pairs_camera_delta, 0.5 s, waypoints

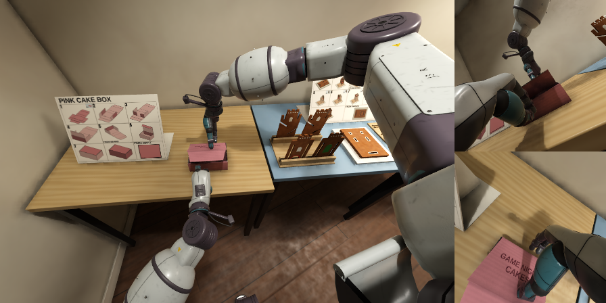R -72 -44 763, 3 96 28, -5 -27 96, 92, tips 21 2 153, 30 114 155, 6 114 154. L -100 102 704, -12 -11 99, 12 99 12, 0, tips 19 -55 152, 30 -65 155, 6 -64 154. Base. Camera 642, 0 -65 -76

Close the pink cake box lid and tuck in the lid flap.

R: position x=-1 y=+0 z=+0 rotation rx=+0.1 ry=+0.0 rz=+0.0 grip=+1 thumb thumb_x=+0 thumb_y=+0 thumb_z=+0 index index_x=+0 index_y=+0 index_z=+0 middle middle_x=+0 middle_y=+0 middle_z=+0 | L: position x=-2 y=-61 z=-75 rotation rx=-2.1 ry=+0.4 rz=+0.0 thumb thumb_x=+4 thumb_y=-16 thumb_z=-5 index index_x=-1 index_y=+12 index_z=-5 middle middle_x=+1 middle_y=+5 middle_z=-2 | base forward=+0 left=+0 turn_left=+0.0
